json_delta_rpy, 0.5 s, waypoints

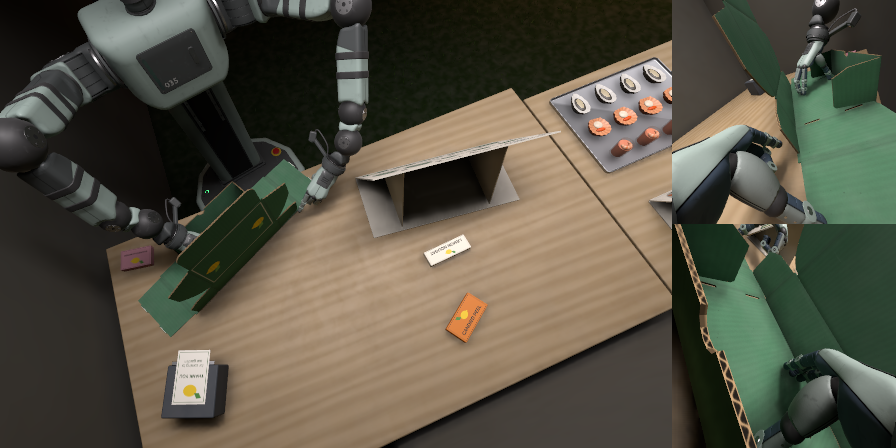R 472 -180 793, 2 3 -100, 77 64 4, 81, tips 13 -12 102, 18 89 104, 3 90 105, -10 91 102. L 481 114 812, -27 -35 -90, -60 79 -12, 61, tips 13 10 103, 13 -89 104, 5 -37 62, -9 -34 56. Base. Camera 928 -10 1732, -33 15 -93, 54 84 -6

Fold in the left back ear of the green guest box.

{"right": {"position": {"x": -0.5, "y": 0.0, "z": -6.7}, "rotation": {"roll": 0.7, "pitch": -0.5, "yaw": -0.1}, "grip": 0.91, "thumb": {"thumb_x": 1.2, "thumb_y": 5.2, "thumb_z": 1.2}, "index": {"index_x": -0.1, "index_y": -0.8, "index_z": 0.0}, "middle": {"middle_x": 0.7, "middle_y": -0.1, "middle_z": 0.6}, "ring": {"ring_x": 0.0, "ring_y": 0.7, "ring_z": -0.1}}, "left": {"position": {"x": 1.5, "y": -6.4, "z": -2.1}, "rotation": {"roll": -1.0, "pitch": 1.3, "yaw": -2.1}, "thumb": {"thumb_x": 0.0, "thumb_y": -0.4, "thumb_z": 0.0}, "index": {"index_x": 0.2, "index_y": 0.8, "index_z": 0.0}, "middle": {"middle_x": 0.2, "middle_y": 0.4, "middle_z": 0.1}, "ring": {"ring_x": 0.0, "ring_y": 0.0, "ring_z": -0.1}}, "base": {"forward": -0.2, "left": 0.0, "turn_left": 0.0}}
